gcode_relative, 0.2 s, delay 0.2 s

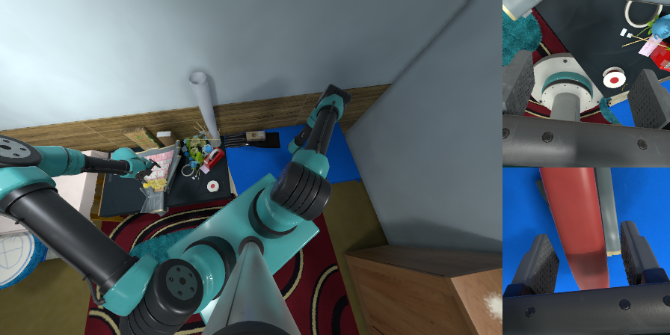R 166 -543 50, 0 0 -100, -90 44 0, 63. L 593 216 299, 1 0 -100, 35 -94 0, 94. Camera 14 -34 1165, 29 -22 -93, -61 -79 0

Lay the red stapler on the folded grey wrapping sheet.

T1 G91 G1 X-17.2 Y-14.3 Z33.6
